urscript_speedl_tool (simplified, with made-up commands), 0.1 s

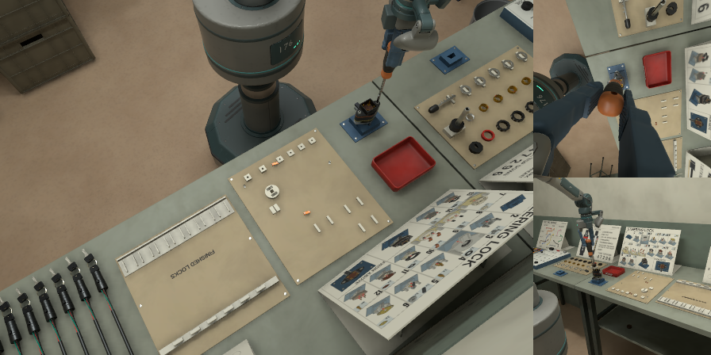R 242 720 624, 0 100 -5, 4 -5 -100, 31. Camera 964, -5 90 43, 100 5 0

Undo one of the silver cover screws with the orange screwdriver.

speedl(in_tool([0.021, -0.006, 0.002, -0.02, 0.06, -2.09]), a=5)
rq_move(255)
